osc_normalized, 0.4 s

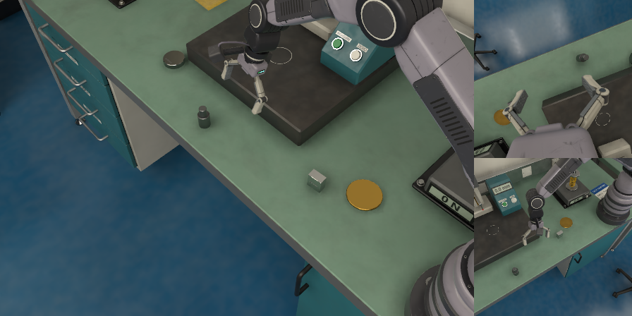R 383 421 202, -6 29 -95, 77 62 14, 92. Camera -318 365 955, 58 6 -81, 5 -100 -4

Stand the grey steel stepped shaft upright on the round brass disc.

[0.230, 0.180, -0.212, 0.155, 0.123, -0.424, -1.00]
